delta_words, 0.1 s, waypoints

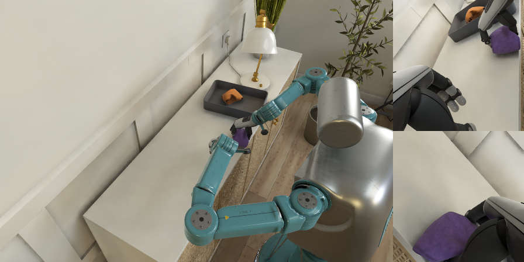R 205 1047 973, -1 100 1, -93 -1 36, 33, tips 15 20 125, 21 68 126, 4 69 126. L 81 954 772, 0 100 0, 27 0 -96, 30, tips 16 -24 124, 21 -69 125, 4 -69 125. Base. Camera 1063, 0 72 70, 100 0 0

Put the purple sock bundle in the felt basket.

R right 0 close 16t501514497i500487497m500491498 L right 1 down 1 away 1t500501500i500499500m500500500 B500500500
